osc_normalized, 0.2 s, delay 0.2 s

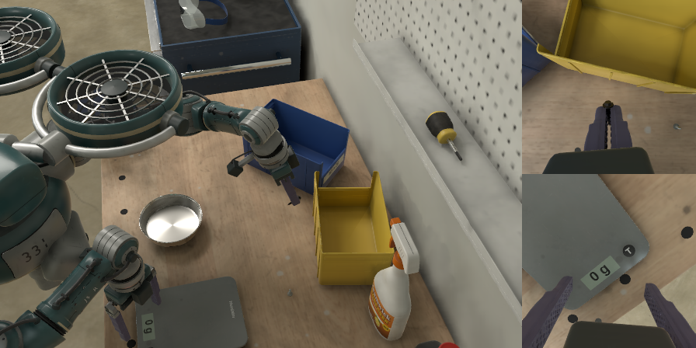R 292 45 88, 0 0 -100, 0 -100 0, 80. L 417 418 152, 24 21 -95, 77 -64 5, 3. Camera 784 -260 1031, -38 58 -72, 84 54 -2

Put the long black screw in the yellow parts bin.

[0.000, 0.000, 0.000, 0.000, 0.000, 0.000, -1.00, 0.200, 0.131, -0.109, 0.092, -0.090, -0.113, 1.00]
